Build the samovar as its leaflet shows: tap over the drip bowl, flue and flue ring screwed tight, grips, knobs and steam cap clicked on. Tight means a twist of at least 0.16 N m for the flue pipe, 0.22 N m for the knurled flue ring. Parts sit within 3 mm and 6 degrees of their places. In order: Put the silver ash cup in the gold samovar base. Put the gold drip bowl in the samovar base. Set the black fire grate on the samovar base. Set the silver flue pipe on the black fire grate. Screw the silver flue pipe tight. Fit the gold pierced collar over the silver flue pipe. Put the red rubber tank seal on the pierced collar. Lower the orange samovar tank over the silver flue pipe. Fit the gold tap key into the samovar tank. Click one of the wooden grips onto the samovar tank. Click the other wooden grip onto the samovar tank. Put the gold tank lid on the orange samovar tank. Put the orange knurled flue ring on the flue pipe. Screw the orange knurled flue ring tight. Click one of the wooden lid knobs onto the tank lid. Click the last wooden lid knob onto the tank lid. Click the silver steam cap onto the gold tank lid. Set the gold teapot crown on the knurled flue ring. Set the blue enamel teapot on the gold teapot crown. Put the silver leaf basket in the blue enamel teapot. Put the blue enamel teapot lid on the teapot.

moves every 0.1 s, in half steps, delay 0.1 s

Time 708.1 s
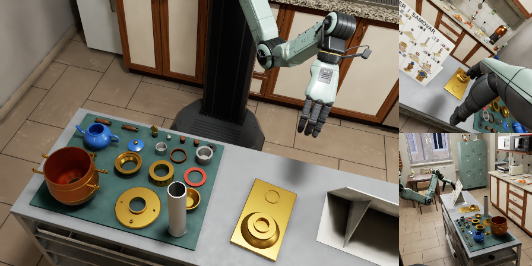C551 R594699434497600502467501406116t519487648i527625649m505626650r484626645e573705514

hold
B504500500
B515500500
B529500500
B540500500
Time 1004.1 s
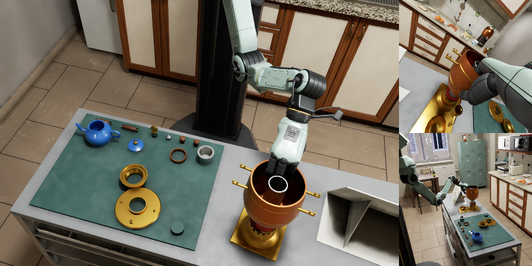C551 R567715390494599487457485411000t520545649i526562651m506561649r484566645e550705495

R499520502
R499520502
R499518502
R499516502
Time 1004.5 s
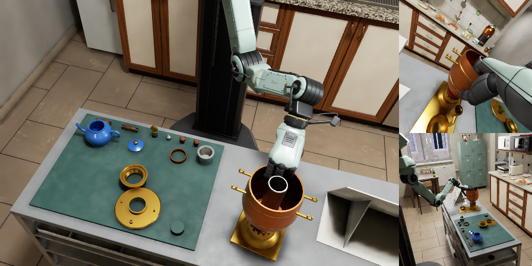C551 R567722390494599487457485411000t520545649i526562651m505561648r484566645e549707498

R499512502
R499508502
R499504502m500497498
R499502502
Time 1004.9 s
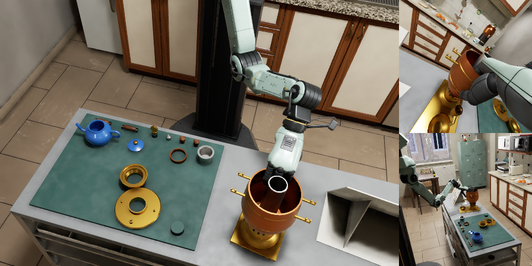C551 R567725390494599487457485411000t520545649i526562651m505561648r484566645e548708499

hold
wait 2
R499496502
hold
R500498500
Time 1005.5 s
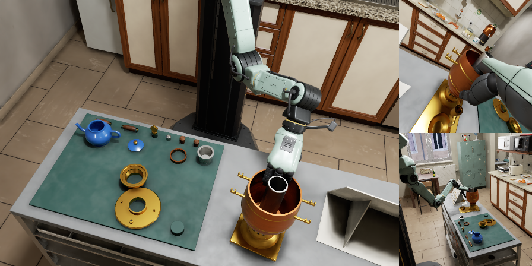C551 R567726390494599487457485411000t520545649i526562651m505561648r484566645e548708499

R500500500
R500502500
R499502502
R500500500
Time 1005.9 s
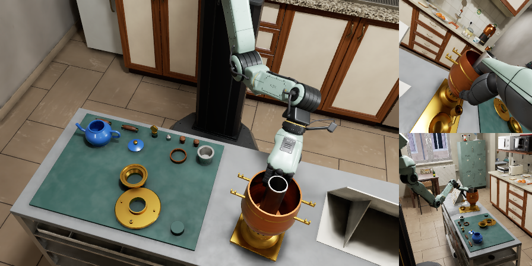C551 R567727390494599487456485411000t520545649i526562651m505561648r483566645e548708500

R500500500
R500500500t503532485m500497499r501496498
R500500500
hold
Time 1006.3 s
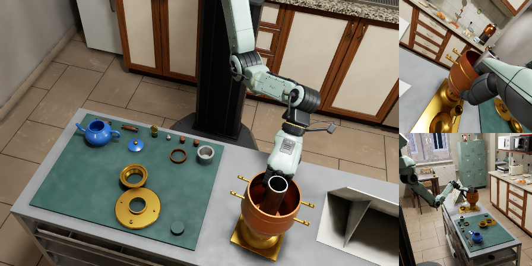C551 R567728390494599486456485411000t520545648i526562651m505561648r484566645e548708500

R498500499
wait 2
R498504499500500500500t501517494i500491497m500499500r500499499
Rt500499500i500499500m500499500r500499500
Ri500501500m500501500r500501500
